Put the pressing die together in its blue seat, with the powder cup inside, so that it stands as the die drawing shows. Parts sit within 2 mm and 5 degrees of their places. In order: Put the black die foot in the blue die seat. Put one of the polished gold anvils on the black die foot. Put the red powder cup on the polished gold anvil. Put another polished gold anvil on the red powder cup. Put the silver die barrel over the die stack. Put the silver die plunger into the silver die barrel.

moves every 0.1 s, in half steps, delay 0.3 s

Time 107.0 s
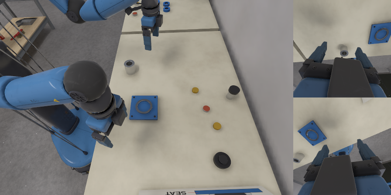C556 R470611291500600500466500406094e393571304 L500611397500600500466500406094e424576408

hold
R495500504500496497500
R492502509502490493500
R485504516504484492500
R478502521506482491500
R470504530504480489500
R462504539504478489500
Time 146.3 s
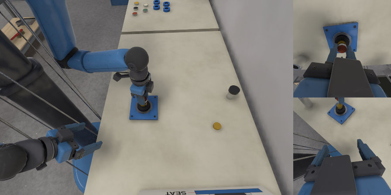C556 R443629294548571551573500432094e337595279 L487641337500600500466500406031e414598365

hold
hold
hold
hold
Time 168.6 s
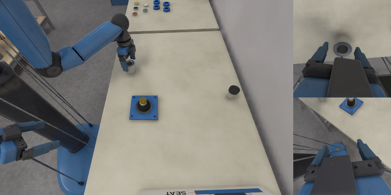C556 R413618292548571551573500432094e306584276 L467648399500600500466500406086e406592347

L502514499
L502508499
hold
hold
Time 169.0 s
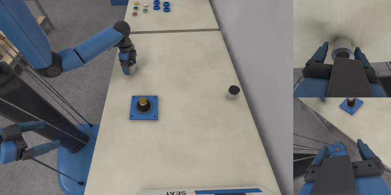C556 R413618292548571551573500432094e306584276 L467654399500600500466500406086e406592347

hold
L500498500
L500498497500500500460
L500498497500500500460
L500500500500500500460
L500500500500500500460
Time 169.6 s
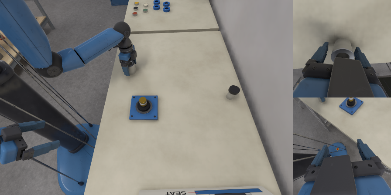C556 R413618292548571551573500432094e306584276 L468654399501600500466500406086e406592347

L500500500500500500460
L500500500500500500460
L500500500500500500490
L500500500500500500490
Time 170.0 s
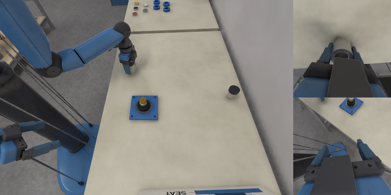C556 R413618292548571551573500432094e306584276 L468654398500600500466500406058e406592347

L500500500500500500490
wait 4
L500492500
L500484500
L502474499
L500466497
L499456498
L500450500
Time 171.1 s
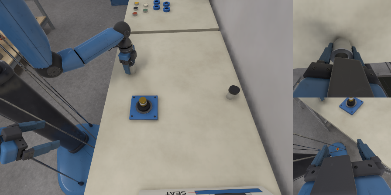C556 R413618292548571551573500432094e306584276 L468653398500600500466500406058e406592347

L500446500
L502442499
L507436492
L514434485
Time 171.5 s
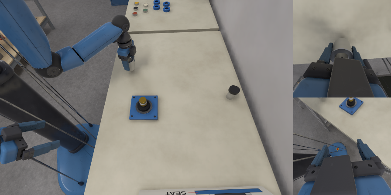C556 R413618292548571551573500432094e306584276 L468644398500600500466500406058e406592347

L522442473
L532456463
L539474456
L544488455
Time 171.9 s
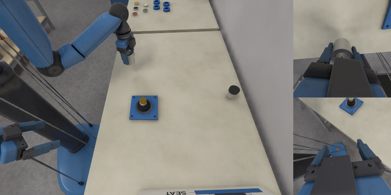C556 R413618292548571551573500432094e306584276 L470632396500600500466500406058e408592349

L542494453
L538494451
L535492446
L534490442
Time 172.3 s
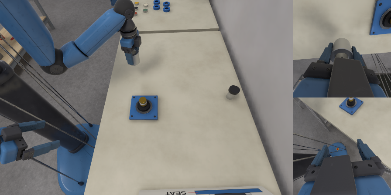C556 R413618292548571551573500432094e306584276 L477628387500600500466500406058e410592351

L526490438
L518490437
L511490434
L506492431
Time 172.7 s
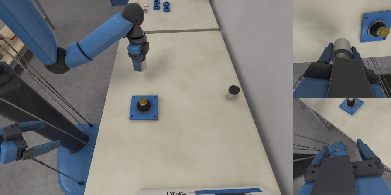C556 R413618292548571551573500432094e306584276 L487627374500600500466500406058e413592352

L500494430
L497492432
L494492435
L493496438
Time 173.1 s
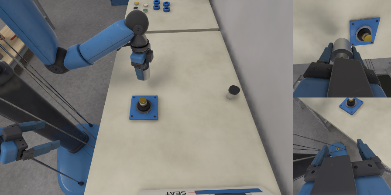C556 R413618292548571551573500432094e306584276 L489626361500600500466500406058e413592352

L494498442
L493500448
L494506459
L496512471
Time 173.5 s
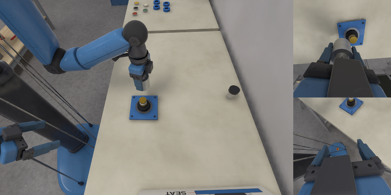C556 R413618292548571551573500432094e306584276 L488626347500600500466500406058e412592352

L498516484
L498518494
L499512498
L497504500
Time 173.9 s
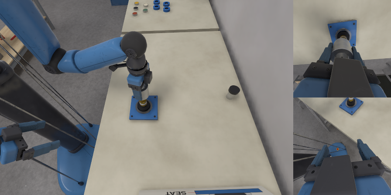C556 R413618292548571551573500432094e306584276 L487629338500600500466500406058e411592352

L497500500
hold
hold
hold
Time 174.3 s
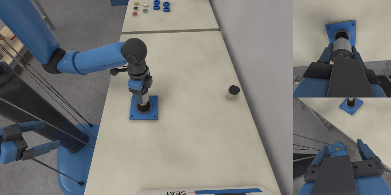C556 R413618292548571551573500432094e306584276 L487633337500600500466500406058e410592352

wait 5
L499492498
hold
hold
hold
L498496501
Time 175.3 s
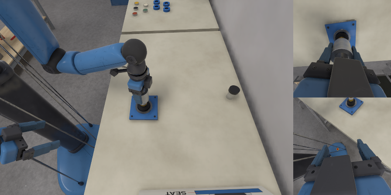C556 R413618292548571551573500432094e306584276 L487633336500600500466500406058e410592352

L500498503
L500500503
L500500503
L498500501
L498500501
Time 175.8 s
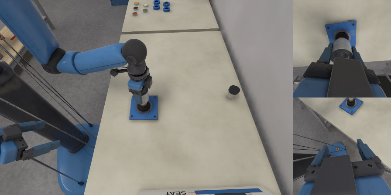C556 R413618292548571551573500432094e306584276 L487634337500600500466500406058e410592352

hold
L498494501
hold
hold
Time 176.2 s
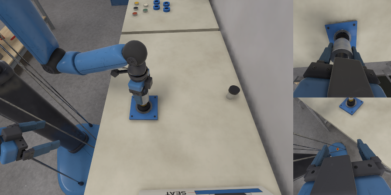C556 R413618292548571551573500432094e306584276 L487635337500600500466500406058e410592352

hold
L500496500
hold
L499496498
L499496498
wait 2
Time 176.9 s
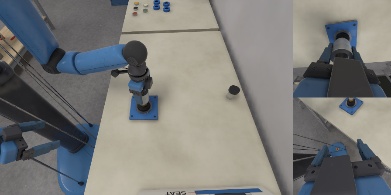C556 R413618292548571551573500432094e306584276 L487635337500600500466500406058e410592352

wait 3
L499496498
hold
L499496498
hold
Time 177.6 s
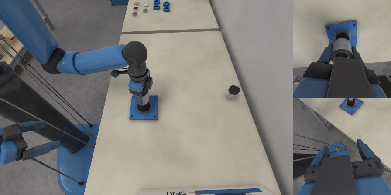C556 R413618292548571551573500432094e306584276 L487636337500600500466500406058e410592352

L499496498
L499498498
hold
hold
hold
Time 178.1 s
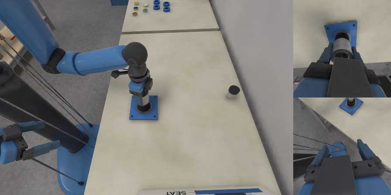C556 R413618292548571551573500432094e306584276 L487636337500600500466500406058e410592352

L498496501
L497500502
L497502502
L498500501
L500500500
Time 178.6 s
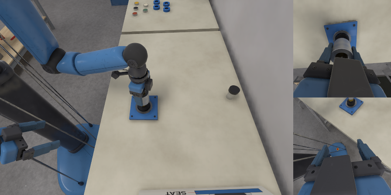C556 R413618292548571551573500432094e306584276 L487637337500600500466500406058e409592352

L499502498
L499500498
L497498500
L500498500
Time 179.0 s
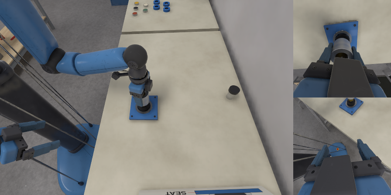C556 R413618292548571551573500432094e306584276 L487639337500600500466500406058e409592352

L500498500
hold
hold
L500496500
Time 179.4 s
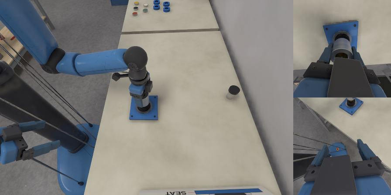C556 R413618292548571551573500432094e306584276 L487640337500600500466500406058e409592352

L497498500
L497500500
L499502498
L499502498
L499500498
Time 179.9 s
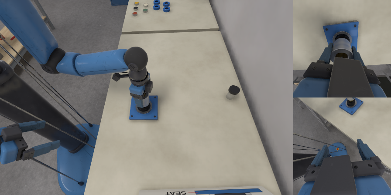C556 R413618292548571551573500432094e306584276 L487641337500600500466500406058e409592353

L497500500
L497502500
L498502501
L498500501
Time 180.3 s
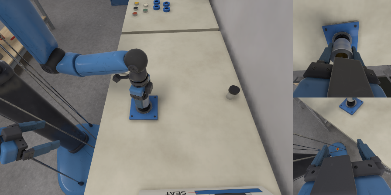C556 R413618292548571551573500432094e306584276 L487642337500600500466500406058e409592353

L497500500
L499500498
L500498500
L500496500
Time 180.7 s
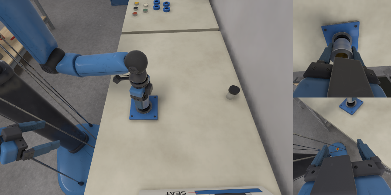C556 R413618292548571551573500432094e306584276 L487644337500600500466500406058e408592353

L500496500
hold
hold
L500496500
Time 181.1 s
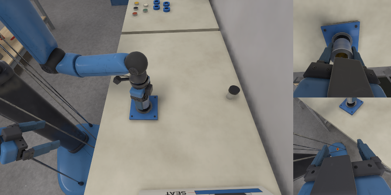C556 R413618292548571551573500432094e306584276 L487645337500600500466500406058e408592353

L500498500
L501500502
hold
L500498500
hold
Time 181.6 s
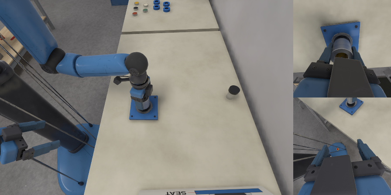C556 R413618292548571551573500432094e306584276 L487646337500600500466500406058e409592353

hold
hold
hold
L500498500
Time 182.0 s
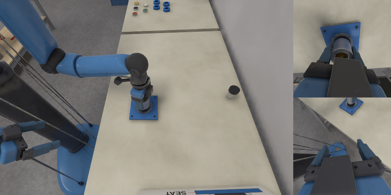C556 R413618292548571551573500432094e306584276 L487646337500600500466500406058e409592353

hold
hold
L500504500500500500520
hold
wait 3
